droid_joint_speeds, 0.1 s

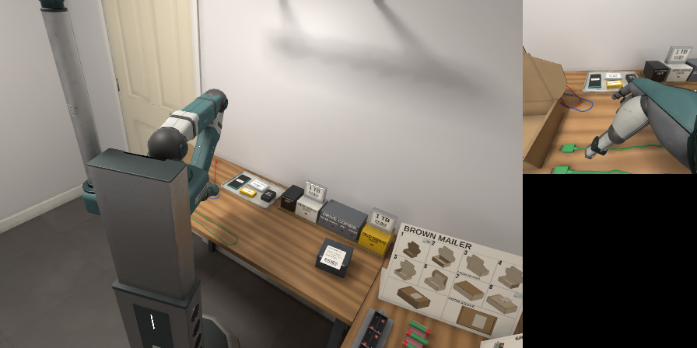R joints 3 79 144 -95 55, 367 21 126, 44 47 -77, 73 -69 0, 72, tips 15 -12 123, 15 106 124, 7 44 75. Torso joints 868. Base. Camera -714 -469 1005, 82 18 -54, 25 -97 6

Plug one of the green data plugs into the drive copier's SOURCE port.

[0.02, 0.00, 0.02, -0.03, -0.01, 0.25, 0.000, 0.000, 0.000, 0.000, 0.000, 0.000, 0.000, 0.000, 0.000, 0.000, 0.074, 0.001, 0.41]
